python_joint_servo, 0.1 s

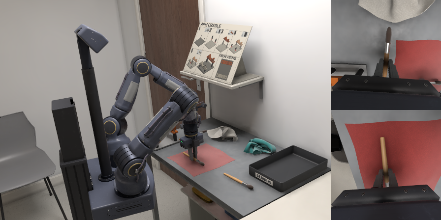R joints -12 50 27 102 -48 55 -36, 409 13 23, 0 0 -100, 97 26 0, 13. L joints -29 37 -33 98 -1 50 14, 480 189 64, 0 0 -100, 20 -98 0, 13. Torso joints 431. Base. Camera -103 -1548 913, 23 91 -35, 95 -28 -11
right.servo_j([-0.208, 0.867, 0.477, 1.783, -0.836, 0.959, -0.631])
right.gripper.move(0.013)
left.servo_j([-0.508, 0.649, -0.572, 1.710, -0.020, 0.875, 0.245])
left.gripper.move(0.013)
torso.move(0.431)
base.move(0.000, 0.000, 0.000)

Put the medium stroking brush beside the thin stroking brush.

right.servo_j([-0.205, 0.873, 0.470, 1.790, -0.845, 0.944, -0.626])
right.gripper.move(0.009)
left.gripper.move(0.009)
